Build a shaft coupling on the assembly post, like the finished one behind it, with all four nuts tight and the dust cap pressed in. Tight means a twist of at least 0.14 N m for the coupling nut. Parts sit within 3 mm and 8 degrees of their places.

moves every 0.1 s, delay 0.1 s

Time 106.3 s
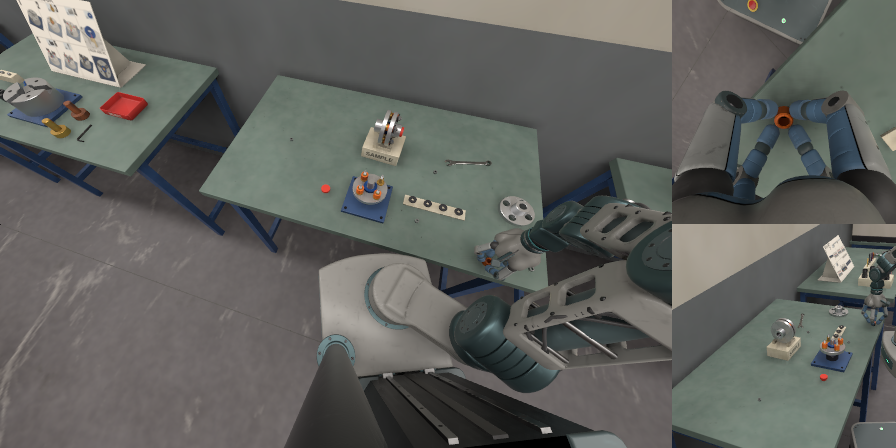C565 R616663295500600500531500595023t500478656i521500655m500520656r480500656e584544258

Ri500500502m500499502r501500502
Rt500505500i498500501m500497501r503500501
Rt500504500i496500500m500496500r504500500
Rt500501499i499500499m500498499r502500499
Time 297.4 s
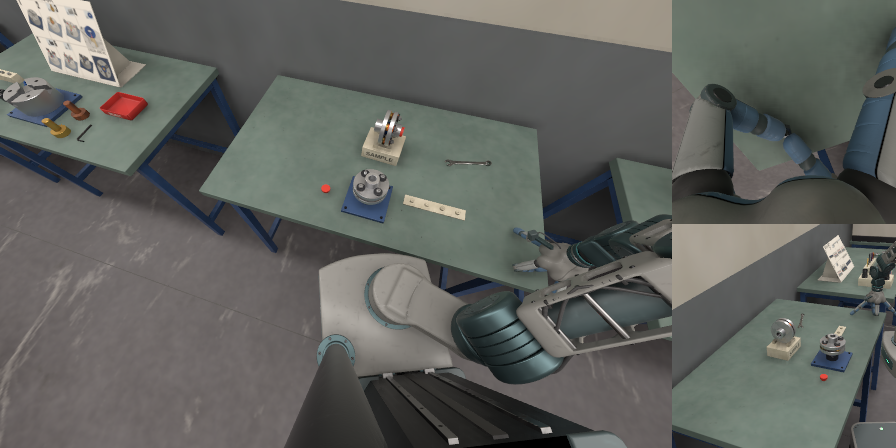C565 R649672289500600502600500503005t500489628i626500636m500513628r376500638e606553265

Rt500502497i493500506m500497496r505500505
R500502500i493500507r507500506
Rm500497498r507500506
Rt500502499r507500506
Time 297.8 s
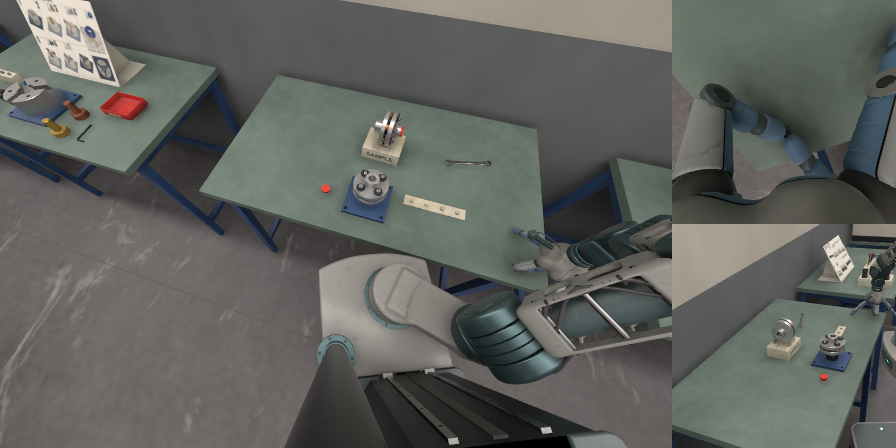C565 R649672289500600502600500503005t500489627i625500637m500512627r381500642e607553264

Ri493500507r507500505
hold
hold
R500499499i493500507r505500503
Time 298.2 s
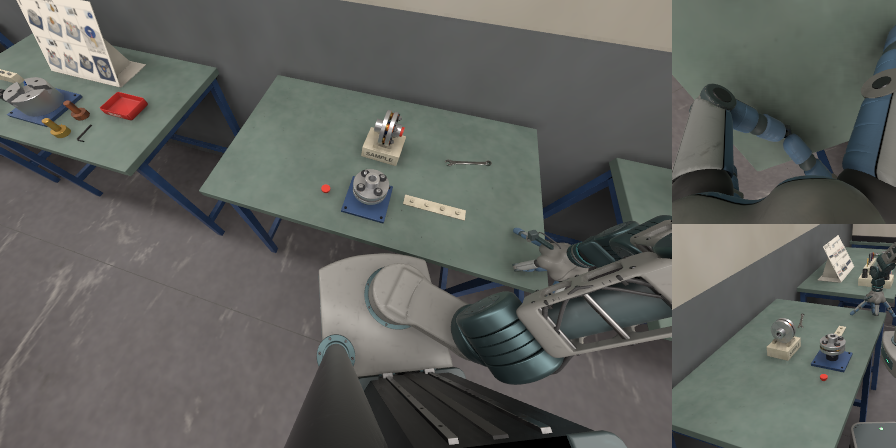C565 R649672290500600503600500504005t500489627i624500638m500513627r388500648e607553264

R500496499r506500504
R500495499
R500494499i492500506r505500503
R500492500i492500506r502500501
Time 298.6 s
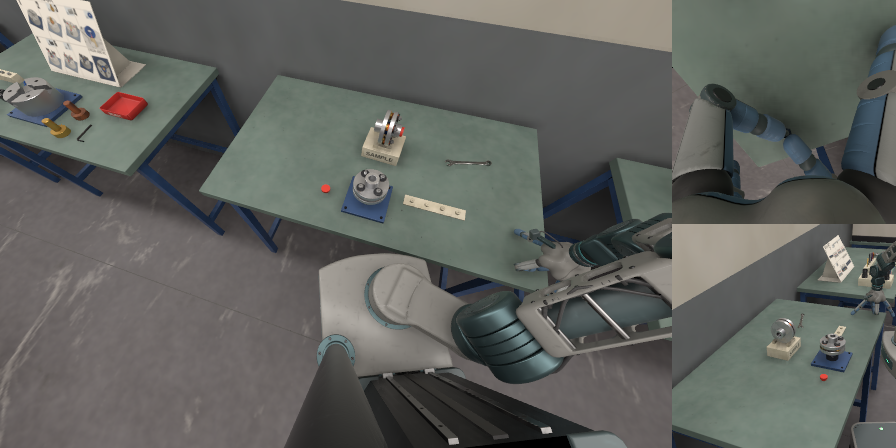C565 R649670289500600501600500503005t500489627i620500642m500513627r394500652e606553264

R498490502
R486485508499496500500i493500505r501500501
R471481516499493500500i493500505r502500501
R461479522499491500500i493500505
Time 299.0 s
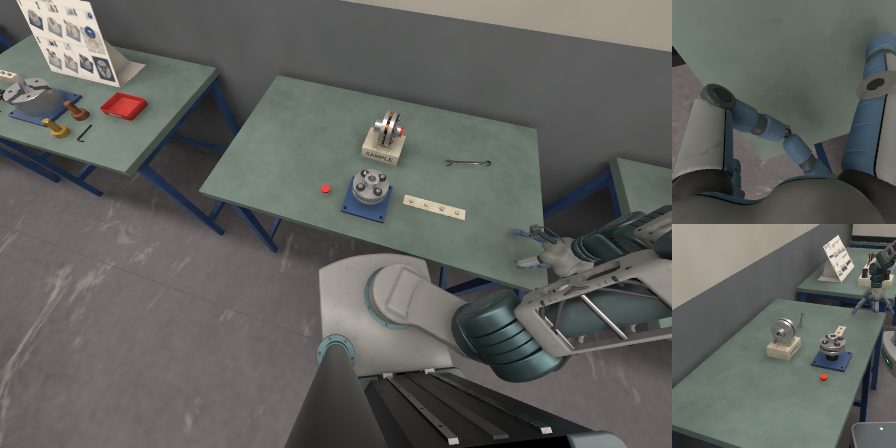C565 R645665291500600500600500507005t500489627i612500648m500513627r396500653e602551264

R456481525500490501500i495500503r499500499
R454483526500489501500i498500501r501500500
R453484526500489501500
R453485526500490501500i498500501
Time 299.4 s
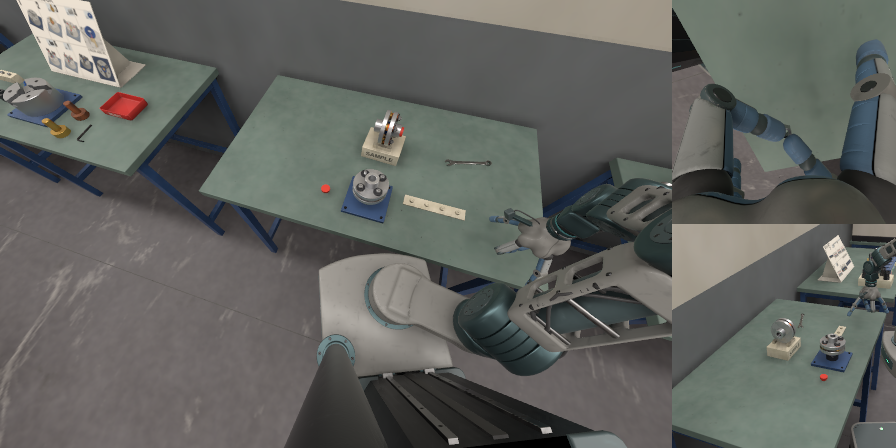C565 R625656303501600500597499524005t500489627i606500652m500513627r397500653e587544263

R454485526500490501500
R454485526500489501500
R453484527500489501500i498500501
R453485527500490501500
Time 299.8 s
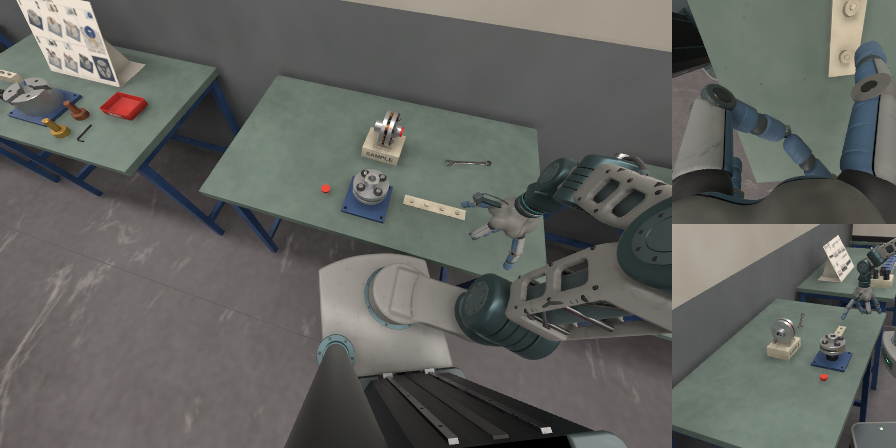C565 R607650313500600500593499537005t500489627i604500653m500513627r398500654e581542261

R453485526500490500500
R454485526500489500500
R454485526500489501500
R453485527500490501500
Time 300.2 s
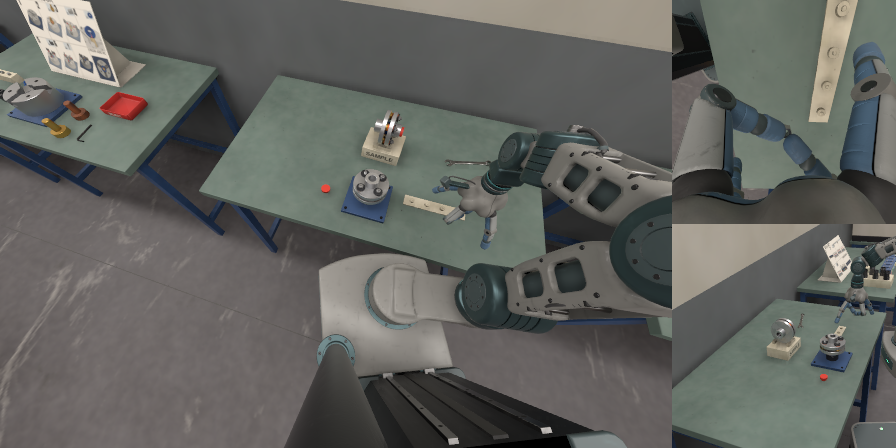C565 R585643326501600500585499552005t500489627i603500653m500513627r398500654e579542263

R453485527500490501500
R453485526499489501500
R454485526499489501500
R454485526500489501500
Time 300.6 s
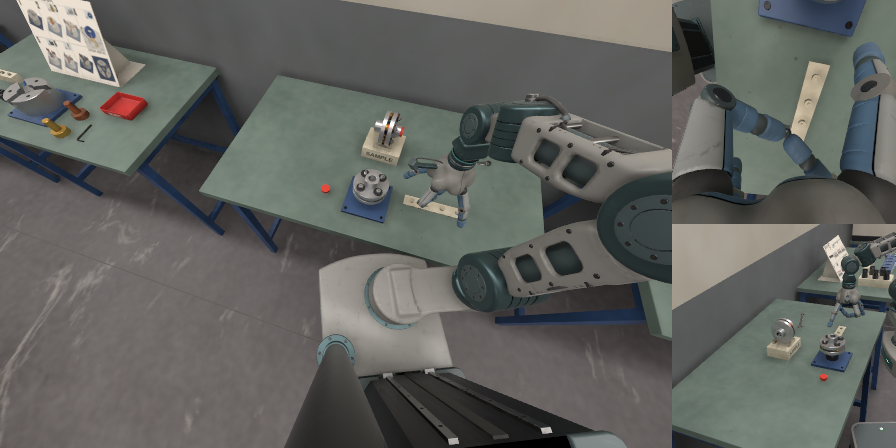C565 R565636337500600500577500564005t500489627i603500653m500513627r398500654e579542273

R453485526500490501500
R453485526500490500500
R453487527500489500500
R453491527500489501500e480505533
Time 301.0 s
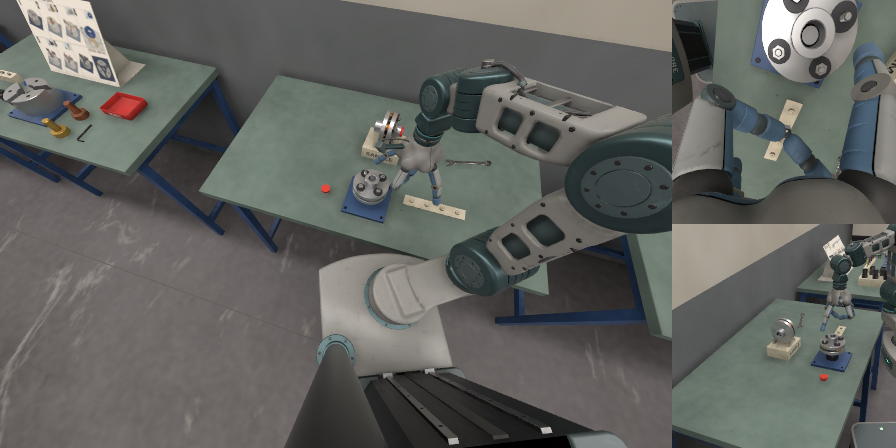C565 R548631346501600500567500574005t500489627i603500653m500513627r398500654e576542283

R453495527501490501500
R456505524501490500500
R460515523501490500500
R474522515500493501500
